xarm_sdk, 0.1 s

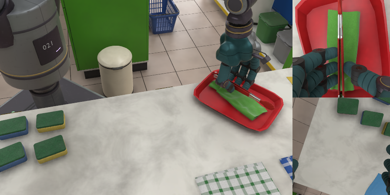R 522 -664 276, 0 0 -100, 34 94 0, 202, tips 0 -119 232, 37 116 235, 0 116 235, -37 116 235. L 981 170 64, 15 6 -99, -33 -94 -11, 7, tips 0 19 230, 37 -17 234, 0 -17 234, -37 -17 233. Camera 1102 -658 797, -37 58 -72, 85 53 0
right.set_servo_cartesian([522.3, -663.6, 275.9, 179.9, 0.0, 160.2])
right.set_gripper_position(850)
right.move_thumb(0.0, -119.1, 232.0)
right.move_index(36.8, 116.4, 234.7)
right.move_middle(0.0, 116.4, 234.7)
right.move_ring(-36.8, 116.4, 234.7)
left.set_servo_cartesian([981.4, 170.0, 64.0, -173.8, -6.9, -20.3])
left.set_gripper_position(30)
left.move_thumb(0.0, 18.5, 230.0)
left.move_index(36.8, -17.1, 234.1)
left.move_middle(0.0, -17.0, 233.9)
left.move_ring(-36.8, -17.0, 233.5)

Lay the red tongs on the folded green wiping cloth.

right.set_servo_cartesian([522.2, -663.6, 275.8, 179.9, 0.0, 160.1])
right.move_thumb(0.0, -119.0, 232.1)
right.move_index(36.8, 116.3, 234.7)
right.move_middle(0.0, 116.3, 234.7)
right.move_ring(-36.8, 116.3, 234.7)
left.set_servo_cartesian([982.2, 169.6, 62.1, -173.8, -6.5, -20.3])
left.set_gripper_position(0)
left.move_thumb(0.0, 4.6, 223.7)
left.move_index(36.9, -8.5, 230.9)
left.move_middle(0.0, -8.3, 230.8)
left.move_ring(-36.9, -9.5, 231.2)
